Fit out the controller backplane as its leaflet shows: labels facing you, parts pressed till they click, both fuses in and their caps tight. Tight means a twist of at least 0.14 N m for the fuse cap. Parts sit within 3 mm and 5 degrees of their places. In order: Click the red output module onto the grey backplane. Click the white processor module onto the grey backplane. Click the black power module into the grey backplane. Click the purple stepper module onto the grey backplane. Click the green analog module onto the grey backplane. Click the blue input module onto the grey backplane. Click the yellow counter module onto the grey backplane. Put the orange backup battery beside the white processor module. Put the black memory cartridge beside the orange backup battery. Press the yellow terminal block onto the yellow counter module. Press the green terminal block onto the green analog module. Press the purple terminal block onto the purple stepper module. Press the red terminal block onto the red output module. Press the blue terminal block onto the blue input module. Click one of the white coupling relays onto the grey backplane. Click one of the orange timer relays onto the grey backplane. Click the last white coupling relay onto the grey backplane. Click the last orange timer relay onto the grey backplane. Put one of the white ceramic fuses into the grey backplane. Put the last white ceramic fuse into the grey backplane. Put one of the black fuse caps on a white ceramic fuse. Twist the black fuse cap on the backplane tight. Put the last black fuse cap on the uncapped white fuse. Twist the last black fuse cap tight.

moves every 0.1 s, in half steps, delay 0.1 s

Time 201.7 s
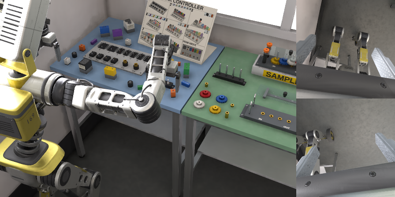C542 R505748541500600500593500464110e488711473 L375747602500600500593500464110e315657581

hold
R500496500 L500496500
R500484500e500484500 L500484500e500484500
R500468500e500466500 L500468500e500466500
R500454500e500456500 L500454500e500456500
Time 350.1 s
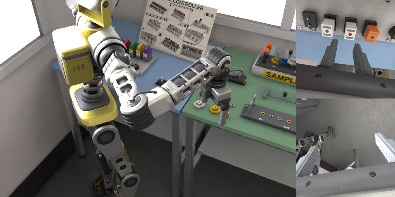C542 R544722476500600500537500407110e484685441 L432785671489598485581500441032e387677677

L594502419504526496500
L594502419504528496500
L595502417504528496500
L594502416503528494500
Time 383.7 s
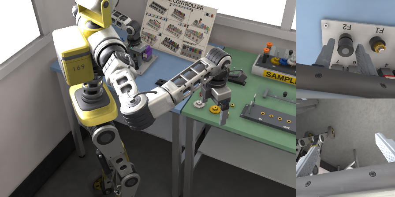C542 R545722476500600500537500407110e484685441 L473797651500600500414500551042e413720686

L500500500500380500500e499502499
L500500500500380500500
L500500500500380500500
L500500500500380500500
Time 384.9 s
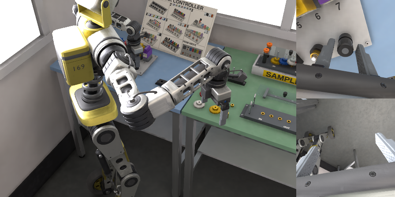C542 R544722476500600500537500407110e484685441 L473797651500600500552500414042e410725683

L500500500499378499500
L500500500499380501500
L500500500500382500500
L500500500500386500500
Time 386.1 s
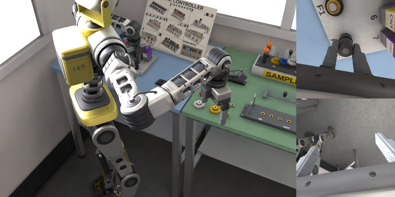C542 R544722476500600500537500407110e484685441 L473797651500600500585500553027e407731680

L500502500500560500500
L500502500500590500500
L500502500500610500500
L500502500500620500500
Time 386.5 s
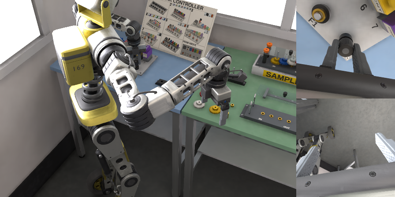C542 R544722476500600500537500407110e484685441 L473797651500600500600500506027e408729681

L500502500500622500500
L500502500500622500500
L500502500500620500500
L500502500500620500500
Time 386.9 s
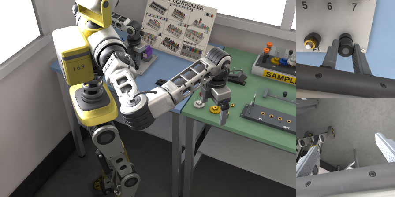C542 R544722476500600500537500407110e484685441 L473797651500600500568500426027e410726683

L500502500500622500500
L500502500500622500500
L500502500500620500500
L500502500500620500500
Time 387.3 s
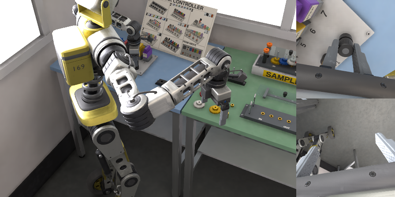C542 R544722476500600500537500407110e484685441 L473797651500600500486500401027e411724684

L500502500500620500500
L500502500500622500500
L500502500499622499500
L500502500499620499500
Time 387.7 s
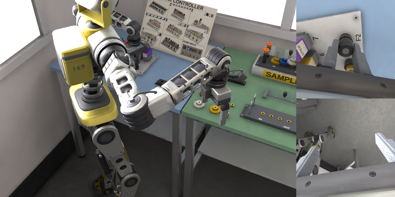C542 R544722476500600500537500407110e484685441 L473797651500600500414500448027e412722685

L500502500500620500500
L500502500500620500500
L500502500500622500500
L500502500500622500500
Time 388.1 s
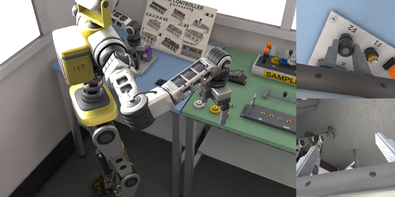C542 R544722476500600500537500407110e484685441 L473797651500600500406500533027e413721685

L500502500500620500500e507490504
L500502500500620500500
L500502500500620500500
L500502500500614500500
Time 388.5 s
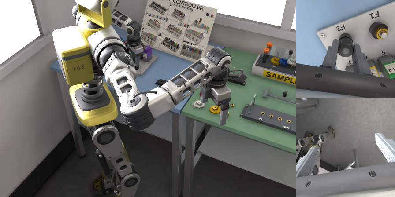C542 R545722476500600500537500407110e484685441 L473797651500600500466500594027e414719686

L500502500500602500500
L500502500500574500500
L500502500500544500500
L500500500500520500500
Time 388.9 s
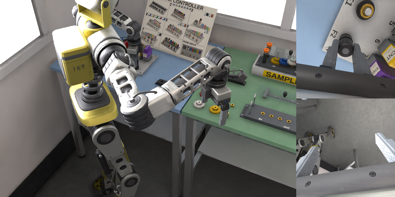C542 R544722476500600500537500407110e484685441 L473797651500600500529500596027e415718687

hold
hold
L500500500500500500515
hold
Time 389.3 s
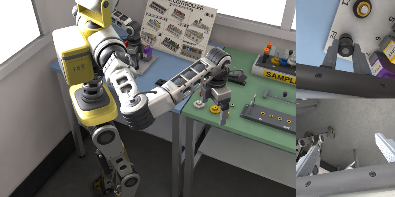C542 R545722476500600500537500407110e484685441 L473797651500600500534500594028e415718687

hold
hold
L500500500500496500500
L500500500500470500500
L500500500500440500500
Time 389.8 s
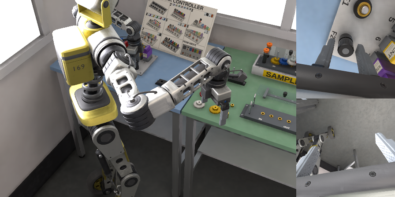C542 R545722476500600500537500407110e484685441 L473797651500600500531500595042e415718687

L500502500500410500500
L500502500500390500500
L500500500500380500500
L500500500500378500500
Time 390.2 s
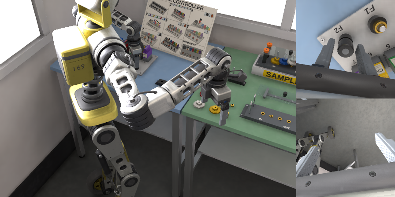C542 R545722476500600500537500407110e484685441 L473797651500600500463500593042e414719686

L500500500500380500500
L500500500500380500500
L501500499500378500500
L501500499500378500500e500502500
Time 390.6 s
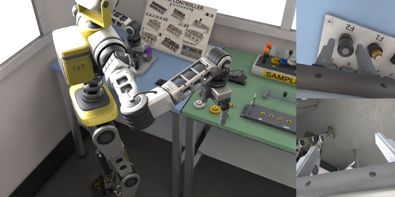C542 R545722476500600500537500407110e484685441 L473797651500600500405500530042e413721686

L500500500500378500500
L499500501500378500500
L499500499500378500500
L500500500500378500500
